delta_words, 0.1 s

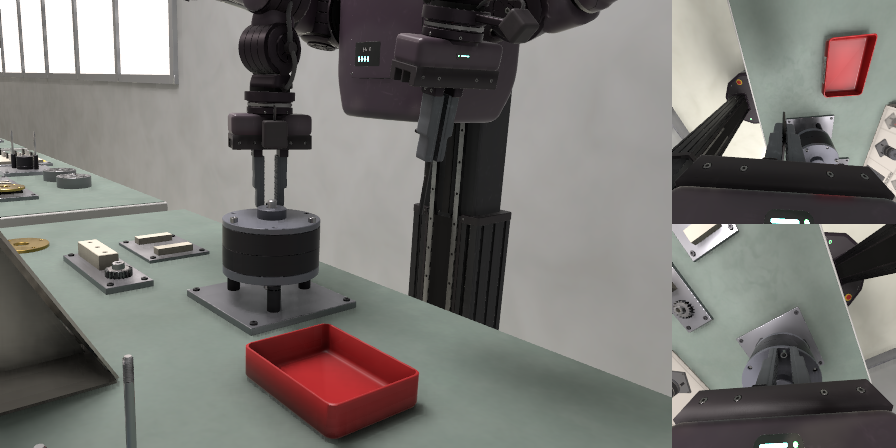R -90 157 842, 1 100 0, 95 -1 30, 17. L 110 61 673, -8 98 16, -88 1 -48, 5. Base. Camera 293, 1 22 98, 100 -4 0

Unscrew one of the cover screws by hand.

R right 0 cw 15 L right 0 close 5 B500500500
